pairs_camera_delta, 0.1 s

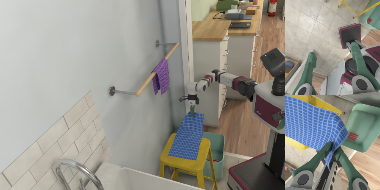R 358 142 1698, 6 96 29, 36 -29 89, 2. L 640 170 1019, 15 83 54, -34 -47 82, 100. Camera 1799, -15 -83 -54

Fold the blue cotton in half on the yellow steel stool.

R: position x=+0 y=+0 z=+0 grip=-2 | L: position x=+0 y=+0 z=+0
